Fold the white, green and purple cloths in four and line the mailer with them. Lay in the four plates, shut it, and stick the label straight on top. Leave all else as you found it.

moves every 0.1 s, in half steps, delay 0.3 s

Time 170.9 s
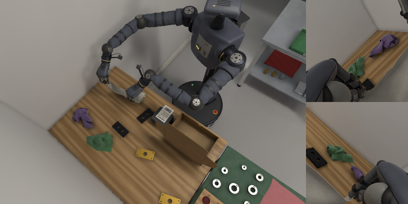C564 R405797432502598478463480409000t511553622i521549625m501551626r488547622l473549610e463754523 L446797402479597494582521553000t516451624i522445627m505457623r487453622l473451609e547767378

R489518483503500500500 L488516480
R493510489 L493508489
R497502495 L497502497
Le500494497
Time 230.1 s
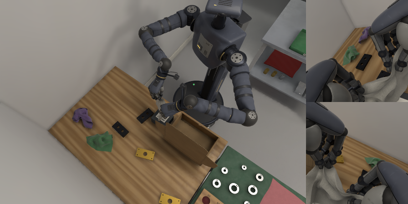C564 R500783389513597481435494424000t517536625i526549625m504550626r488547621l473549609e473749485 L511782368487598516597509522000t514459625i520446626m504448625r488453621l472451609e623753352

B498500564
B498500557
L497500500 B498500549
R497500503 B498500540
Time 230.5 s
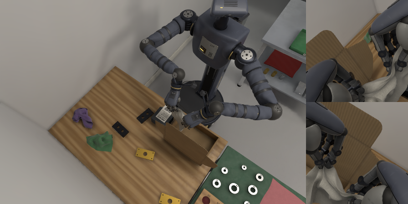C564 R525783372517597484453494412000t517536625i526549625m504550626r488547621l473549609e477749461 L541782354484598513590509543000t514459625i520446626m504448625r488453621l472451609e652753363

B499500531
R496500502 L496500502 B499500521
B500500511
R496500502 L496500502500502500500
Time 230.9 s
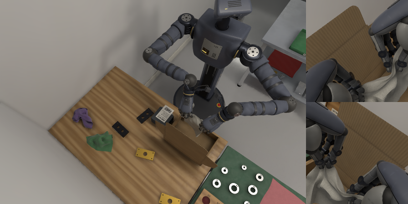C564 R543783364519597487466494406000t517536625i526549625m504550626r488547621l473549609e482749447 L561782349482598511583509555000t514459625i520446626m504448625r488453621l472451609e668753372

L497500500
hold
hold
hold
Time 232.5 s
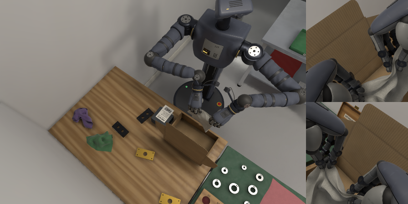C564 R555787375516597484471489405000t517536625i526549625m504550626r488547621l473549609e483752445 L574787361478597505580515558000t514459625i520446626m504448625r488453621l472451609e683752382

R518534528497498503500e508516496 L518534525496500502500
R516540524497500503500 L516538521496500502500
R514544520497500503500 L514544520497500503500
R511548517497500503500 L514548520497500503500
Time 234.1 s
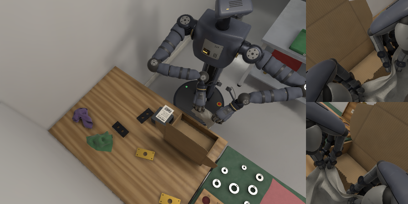C564 R564810386512597477473481406000t516536625i526549625m504550626r488547621l473549609e487765445 L582810372474596499579522557000t514459625i520446626m504448625r488453621l472451609e693751391

hold
Lt503477490
R500500500
hold
hold
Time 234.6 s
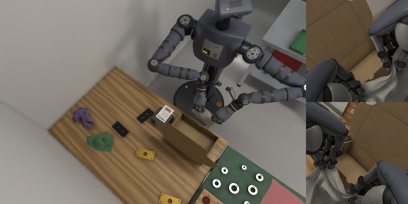C564 R564810386512597477473481406000t516536625i526549625m504550626r488547621l473549609e487765445 L582810372474596499579522557000t514459625i520446626m504448625r488453621l472451609e693752391

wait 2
R497500497499500502500 L498500496499500502500
R492502494 L495502490
R488506487499500502500 L489506485499500502500
R481508482499500502500 L484508479499500502500
R481510479499500502500 L481508476499500502500
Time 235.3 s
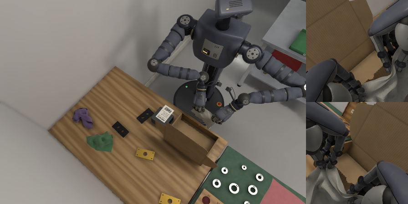C564 R563810386511597477473481406000t516536625i526549625m504550626r488546621l473549609e487765445 L581810371473596499579523557000t515459625i520446626m504448625r488453621l472451609e692752391

R481512476499500502500 L482508475
R481512479497500503500 L484512476496500502500
R481512479e495496503 L485512477
R481510476e492494504 L482512477
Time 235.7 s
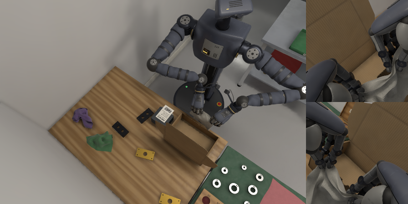C564 R560812382510597476473480406000t516536625i526549625m504550626r488546621l473549609e486766446 L578811367472596498579524557000t515459625i520446626m504448625r488453621l472451609e689755388

R478510473e493498505 L482512475
R478510476e492500506 L481512476
R480512478e496502505 L481512476
R481512476e497502503 L481512476
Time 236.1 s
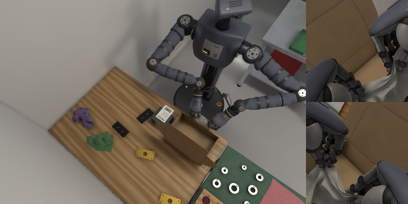C564 R556815376509596475473478406000t516536625i526549625m504550626r488546621l473549609e485765447 L574814362471596497578525557000t515459625i520446626m504448625r488453621l472451609e685759385

R481510476e497502503 L482512475
R479510475e495498503 L482512472500498500500
R479512475501500498500 L481512473e477504483
R481514476 L482512475501500498500e477502483
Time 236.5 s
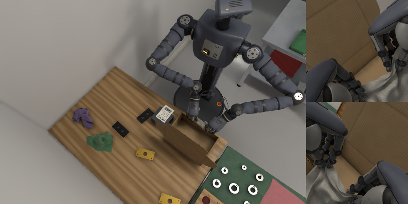C564 R551817371509596475473478406000t516536625i526549625m504550626r488547621l473549609e484766448 L570817357471596497578525557000t515459625i520446626m504448625r488453621l472451609e681762382

R482514477501498498500 L484512476503500497500
R482514477501498498500 L482516477
R482514477503500497500 L484516476503500500500
R483518480 L484518479503500500500
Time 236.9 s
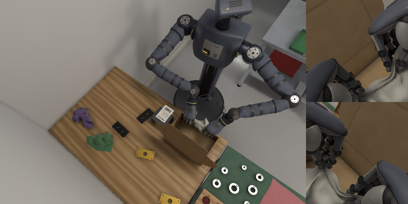C564 R547820366510597476473479406000t516536625i526549625m504550625r488547621l473549609e484766448 L566820351472596498578524557000t515459625i520446626m504448625r488453621l472451609e676764379

R484520481503500497500 L487520481503500497500
R486524483 L487524484503500497500
R486526483503500497500 L487526484503500497500
R487530484504500498500 L487530484503500497500
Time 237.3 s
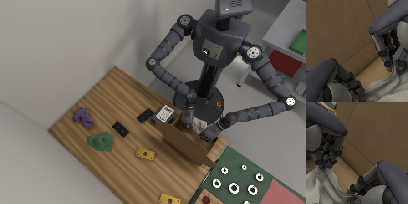C564 R544824361512597478473482405000t516536625i526549625m504550626r488546621l473549609e484767448 L562824346473596500579522558000t515459625i520446626m504448625r488453621l472451609e671766376

R490528484504500498500e510506495 L487528484503500497500
R489526483e510506495 L487524484
R486522483501500498500e507502495 L486520483
R486520483500500500500 L486520480
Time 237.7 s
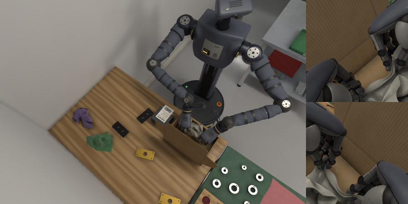C564 R541830358513597481473485405000t516536625i526549625m504550626r488546621l473549609e486769447 L559830343476597502579519558000t515459625i520446626m504448625r488453621l472451609e666768374

R486514480496500502500 L486516480497500503500
R486514480493500505500 L486514480495500506500
R486512480492500506500 L484514479492500506500
R483512480488500508500 L482514477488498508500
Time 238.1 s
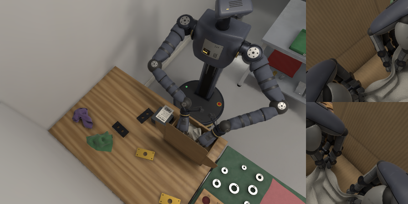C564 R538834354514597481473485405000t516536625i526549625m504550626r488546621l473549609e488770446 L556834339476597503579518558000t515459625i520446626m504448625r488453621l472451609e661770373

R481512479487500510500 L484512476487498510500
R481510479485500511500 L484510476485500511500
R481508479484500510500 L484506476485500511500
R486506483487500510500 L489506483488500508500
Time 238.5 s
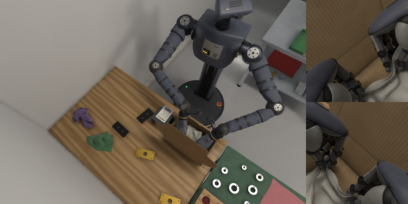C564 R534837349509596474474477406000t516536625i526549625m504550626r488546621l473549609e490774446 L552837334470595496578526557000t515459625i520446626m504448625r488453621l472451609e658775374

R492504491492500506500 L493502489490500505500
R495500496 L497500495495500503500
hold
hold
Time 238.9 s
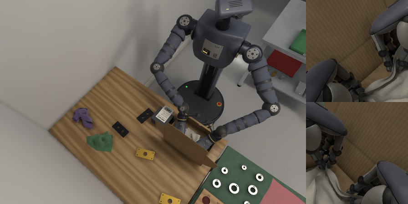C564 R531839344502594465476467409000t516536625i526549625m504550626r488546621l473549609e491777447 L549839330464592488576537554000t515459625i520446626m504448625r488453621l472451609e657780375

hold
Rt501522492i494489495m500496497r500502501l499501500 Lt503481492i500513495m500504498r500498500l500499500
R500500503t500510496i495498498m500504499r499509501l500505500 L502498501t501494497i500503498m500497499r499491501l499494501
R502498504t499496499i497511500m500513500r499516501l499515500 L502498504t500509499i500489500m500489500r499484501l499485501
R503498505t499490500i499512500m501513500r500517500l500519500 L503498505t500514500i500488499m500486500r500481501l500483500
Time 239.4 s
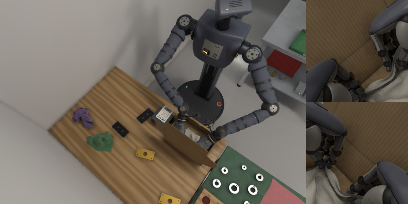C564 R530839344501593464476466409000t516536625i525550626m504550625r488547621l473549609e491777447 L549839329463592486575538553000t515459625i521446626m504448625r488453621l472451609e657781376

R505498504t499488500i498515499m500512500r501511499l500512500 L503498505t500516501i500488500r501489499
R505498504t500493500i499509499m500506500l501506500 L502498504t500508501i500495500r501495499l501494499
R506498502t500498500i499503500r500502500 L499498504i500499500
hold
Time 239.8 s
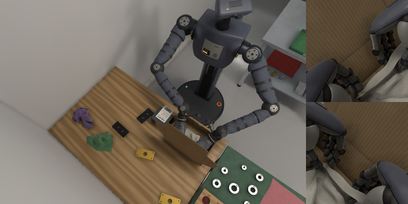C564 R531839345501593465476466409020t515529624i522563625m504564625r487565622l472567609e491777447 L550838330463592486575538553021t515470624i521435625m504435625r487434622l472433610e658781376

hold
L500500500
hold
hold
hold
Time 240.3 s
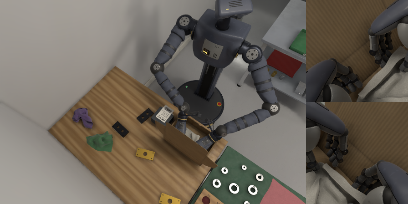C564 R531838345501593465476466409025t515527624i521566625m504566625r487567622l473569610e491777447 L550838330463592486575538553025t515473625i521433626m504433625r488433621l472431609e658781376

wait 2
R500492500e498490496 L500490500
R502480501e494482495 L502480501
R502462501 L503464500
R500448503 L504450501
R499440504 L506442502
R498442506 L506442505
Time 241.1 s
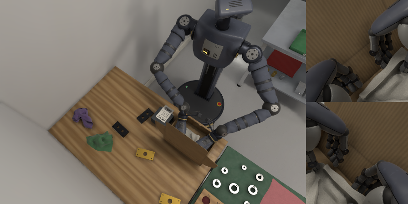C564 R532835345501593464476466409025t515527624i521566625m504566625r487567622l473569610e490774446 L550835330463592486576538553025t515473625i521433626m504433625r488433621l472431609e659779376

R499448507e484468500 L506446505
R504454508e487470500 L507452504
R504460511e487476502 L509458505
R503464515e487478502 L509464508
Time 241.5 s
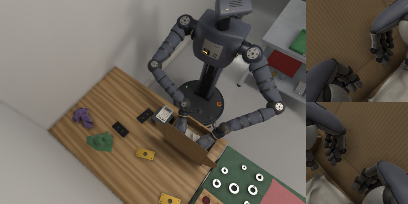C564 R532823346501593464476466409025t515527624i521566625m504566625r487567622l473569610e486768447 L551823331463592486575539553025t515473625i521433626m504433625r488433621l472431609e663773374

R502464520e485476506 L512464513501498498500
R504464527502502501500 L517466517503498497500
R503464534 L520466520503500497500
R506468539503502500500 L525468523501500496500
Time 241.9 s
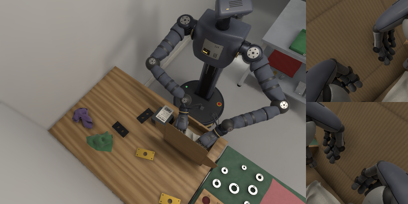C564 R532815349501593464476466409025t515527624i521566625m504566625r487567622l473569610e483763448 L553814332463592486575538553025t515473625i521433626m504433625r488433621l472431609e666768374

R506470542506502500500 L526470528502498494500
R508472546 L530472530504498495500
R507474550504502501500e481476513 L533472536504500495500
R508478556507502501500 L535474540504500493500
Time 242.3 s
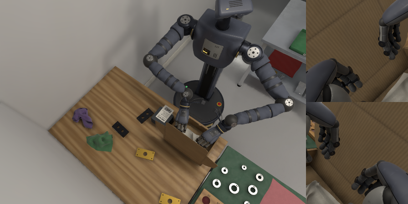C564 R533807356500594466474467409025t515527624i521566625m504566625r487567622l473569610e479759450 L558807337466593487576535555025t515473625i521433626m504433625r488433621l472431609e671764376

R508480562507502501500 L535478542504498493500
R510480566507502501500 L536482544505498494500
R509484567507502501500 L538486545506498492500
R508488565507502501500e486488514 L538488542505498491500
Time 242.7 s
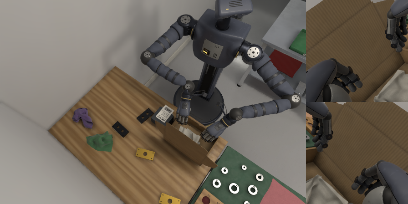C564 R535802368500595470474471408025t515527624i521566625m504566625r487567622l473569610e475755453 L565802344470595489577531556025t515473625i521433626m504433625r488433621l472431609e679759379

R506494549504502501500e489488509 L528492532
R503498531504502501500 L517496520503500497500
R501500514 L507500511
hold
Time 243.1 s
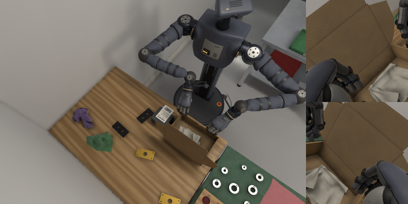C564 R537799382499596473472474408025t515527624i521566625m504566625r487567622l473569610e473753456 L574799354475597491577525558025t515473625i521433626m504433625r488433621l472431609e685755384

hold
L500500500
hold
hold
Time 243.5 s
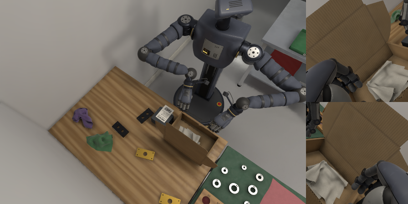C564 R537799385498597475471475407025t515527624i521566625m504566625r487567622l473569610e472753457 L575798356476597492577524559025t515473625i521433626m504433625r488433621l472431609e686754384

R499504492503496503500t500498500i500502500m500502500r500502500l500502500
R499508483506490502500
R496516468512484505500
R493524455516478509500
R493532450518474510500
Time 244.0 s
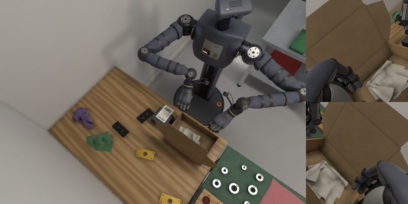C564 R537799384498597476474476406026t515526624i521567625m504568625r487568622l473570610e473752456 L575798356476597492577524559025t515473625i521433626m504433625r488433621l472431609e686754384

R492538451518474510500
R494540458516478509500
R496542465513480506500e521498478
R495546472512484505500
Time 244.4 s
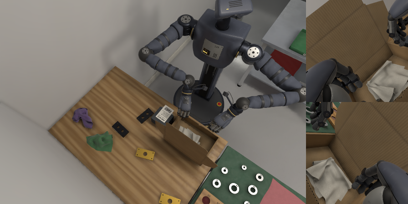C564 R536805375495599488491487401028t515525624i521568625m504568625r487569622l473570610e476751452 L575798356476597492577524559025t515473625i521433626m504433625r488433621l472431609e686754384

R492546478509488502500
R494550485506490502500
R495552490504492501500
R493558496504494501500
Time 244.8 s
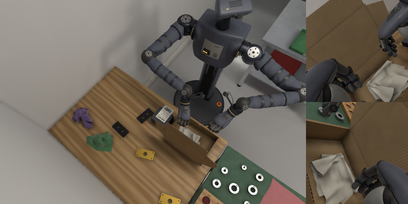C564 R534815368492600498505498400028t515525624i521568625m504568625r487569622l473570610e480752448 L575798356476597492577524559025t515473625i521433626m504433625r488433621l472431609e686754384

R491562498503494500500
R493564499503494500500e507530501
R492564501e508528499
R493548502
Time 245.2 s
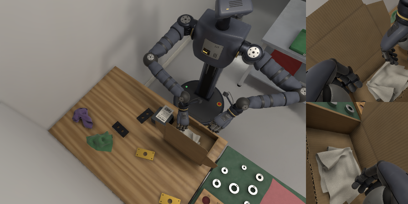C564 R533827366491600501511502401028t515525624i521568625m504568625r487569622l473570610e482759448 L575798356476597492577524559025t515473625i521433626m504433625r488433621l472431609e686754384

R495532503
R497514503
hold
hold
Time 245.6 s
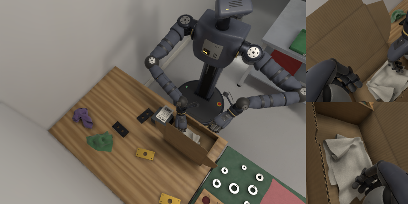C564 R531839366491600502513503401028t515525624i521568625m504568625r487569622l473570610e483764448 L575798355476597492577524559025t515473625i521433626m504433625r488433621l472431609e686754384

R503504503
R505508504
hold
hold
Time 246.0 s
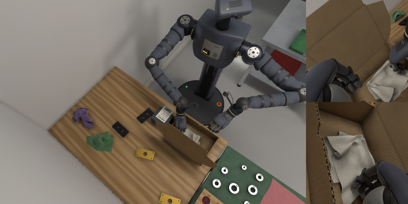C564 R531840366491600502513503401028t515525624i521568625m504568625r487569622l473570610e483765448 L575798356476597492577524559025t515473625i521433626m504433625r488433621l472431609e686754384

hold
hold
R500502500
hold
R502504501
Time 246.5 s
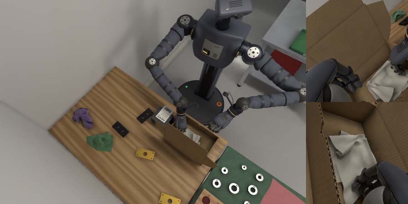C564 R532841367491600502513503401028t515525624i521568625m504568625r487569622l473570610e483765448 L575798356476597492577524559025t515473625i521433626m504433625r488433621l472431609e686754384

R502506501
R499506502
R499506502
hold
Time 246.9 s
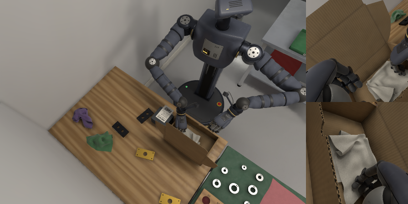C564 R532842367491600502513503401028t515525624i521568625m504568625r487569622l473570610e483766448 L575798356476597492577524559025t515473625i521433626m504433625r488433621l472431609e686754384

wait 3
Ri500501500
R499506502
hold
hold
Rt500504500i500497500m500495500r500495500l500495500
hold
Rt500504500i500497500m500495500r500494500l500495500
Rt500504500i500496500m500495500r500494500l500494500
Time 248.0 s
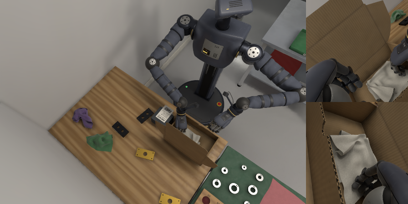C564 R532842367491600501513503401028t515525624i521568625m504568625r487568622l473570610e483766448 L575798356476597492577524559025t515473625i521433626m504433625r488433621l472431609e686754384

Ri500496500m500495500r500494500l500494500
Rt500503500i500495500m500495500r500494500l500494500
Rt500504500i500494500m500495500r500494500l500494500
Ri500494500m500495500r500494500l500494500
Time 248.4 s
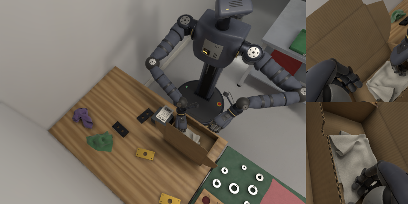C564 R532842367491600501513502401018t515530624i521566625m504561625r487560622l472563610e483766448 L575798356476597492577524559025t515473625i521433626m504433625r488433621l472431609e686754384

Rt500504500i500493499m500495500r500494500l500494500
Rt500504500i500492499m500495500r500494500l500494499
Rt500504500i500493499m500495500r500495500l500495499
Rt500504500i500494500m500495500
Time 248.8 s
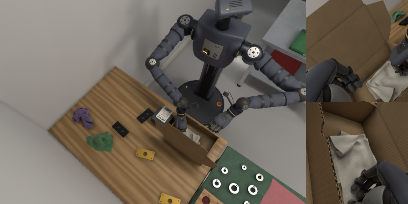C564 R532842366491600501513502401009t515534624i521563626m504555625r487553622l472555610e483766448 L575798356476597492577524559025t515473625i521433626m504433625r488433621l472431609e686754384

Rt500504500i500494500m500496500
Rt500504500i500494500m500497500
R499506504t500505500i500492498
Rt500505500i500492498
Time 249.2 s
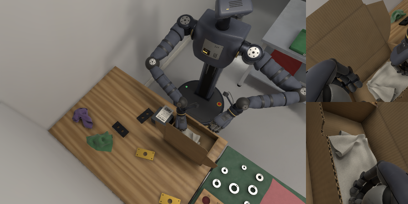C564 R532842367491600501513502401000t515539624i521556626m504549626r487547622l472549609e483766448 L575798356476597492577524559025t515473625i521433626m504433625r488433621l472431609e686754384

Rt500506500
Rt500505499i500497499
Rt501508497i499494498m501497498
Rt501514495i499490496m501496497
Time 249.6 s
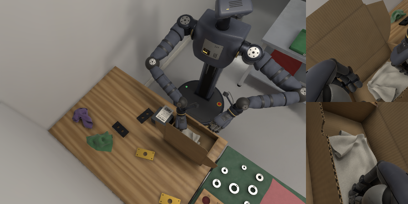C564 R532842367491600501513503401000t515541625i522551626m504548626r487547622l472549609e483766448 L575798356476597492577524559025t515473625i521433626m504433625r488433621l472431609e686754384

hold
Rm500496498
hold
hold
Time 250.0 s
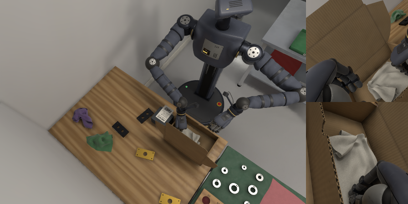C564 R532842367491600502513503401000t515543625i522550626m504548626r487547622l472549609e483766448 L575798356476597492577524559025t515473625i521433626m504433625r488433621l472431609e686754384

R500504500497500497500t501511496i498493497m500497498r500501500l500501501
R501504498494500495500t501500499i499501500m500506500r500508500l498508502
R503502497492502494500t501487500i499513501m500516500r499516501l499518501
R501502496492502494500t501482500i500518500m499523502r499520500l501520500
Rt501480500i500519500m501515500r501515500
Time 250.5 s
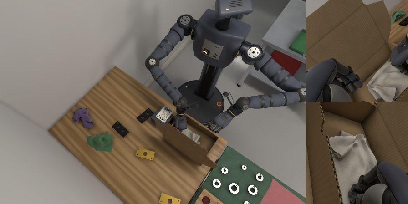C564 R532842367492600499513500401000t514543625i522551626m503549625r487549622l471551610e483767449 L575798356476597492577524559025t515473625i521433626m504433625r488433621l472431609e686754384

R500502500497500497500t500483499i499516499m501507499r501509499l501507499
Rt500486499i499505500m501502499
Ri500499500
Ri500497500
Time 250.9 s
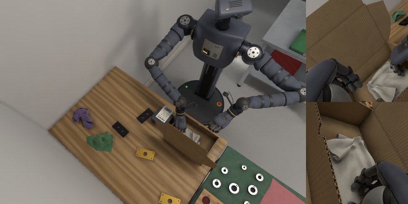C564 R532842366495600495512496401030t515525624i521571625m504569626r487570622l472571610e482768451 L575798356476597492577524559025t515473625i521433626m504433625r488433621l472431609e686754384

Rt501503501i500500499m500499500r500495500l501496500
Rt501510500i500499499m500497499
Rt501513499i500497499
R500504500t501511499i500497500
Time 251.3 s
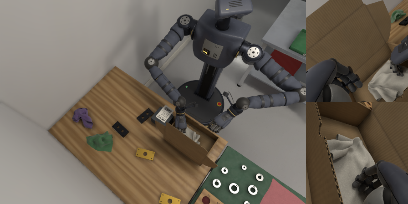C564 R532842366496600495512496401037t515518623i521571625m504570625r487570622l472571609e482769451 L575798356476597492577524559025t515473625i521433626m504433625r488433621l472431609e686754384

Rt500507499m500498500r500499500l500499500
R500504500t500503500i500499500r500498500l500498500
Rt500500501i500499500m500498500r500498500l500497500
Rt500498501r500498500
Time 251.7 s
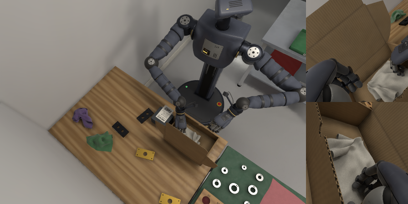C564 R532842366496600495512496401021t516531623i521568625m504566625r487566622l473568609e482769451 L575798356476597492577524559025t515473625i521433626m504433625r488433621l472431609e686754384

R498506499i500500501r500498500l500498500
Rt500497501r500498500l500498500
hold
Rm500499501r500499500
Rt500497501r500499500l500499500
Rr500499500
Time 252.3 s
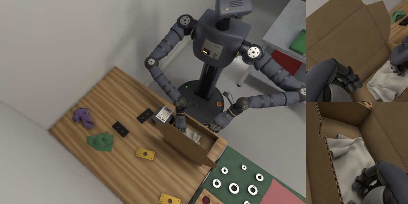C564 R532842366496600495512496401020t515531623i521568625m504564625r487562622l473564609e482769451 L575798356476597492577524559025t515473625i521433626m504433625r488433621l472431609e686754384

R499506502m500499500r500499500l500499500
Ri500499500r500499500
Rl500499500
hold
R500506500502500501500t500498501r500499500
R500506500504500501500
R498508499504500501500m500499500
R497508500504500501500l500499500
R497508500504500501500
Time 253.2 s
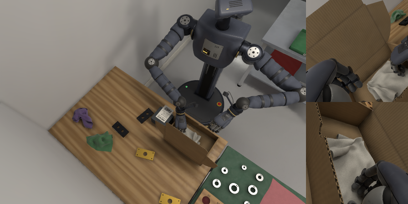C564 R532842366495600496512497401019t515531624i521567625m504563625r487560622l472562609e482768450 L575798356476597492577524559025t515473625i521433626m504433625r488433621l472431609e686754384

Ri500499500r500499500
Rt500499500
hold
Rm500499500
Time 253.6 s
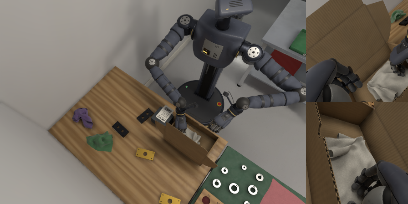C564 R532842365495600498512499401019t515530624i521566625m504562625r487559621l472561609e483768449 L575798356476597492577524559025t515473625i521433626m504433625r488433621l472431609e686754384

hold
hold
R497508503501500498500
R497510503498500496500
R497510503498500496500
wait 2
R499508502
